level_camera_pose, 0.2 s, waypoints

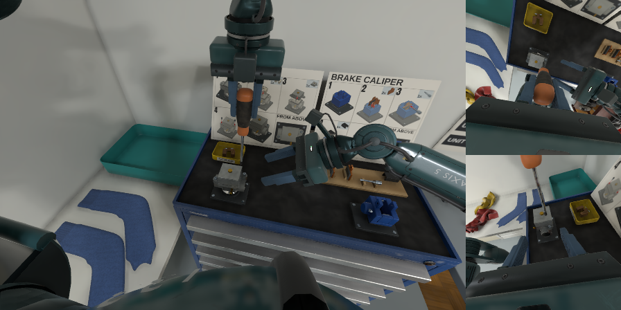R 87 348 312, -81 56 18, 22 0 98, 66. L 22 204 337, -1 100 3, 99 1 -14, 29. Base. Head 15 44. Camera 472, 0 70 72, 100 0 0
R522587328419556518522500598066 L505551334499600503599501486029 B500500500 E500500

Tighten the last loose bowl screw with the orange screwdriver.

L508553334499600503594500533000
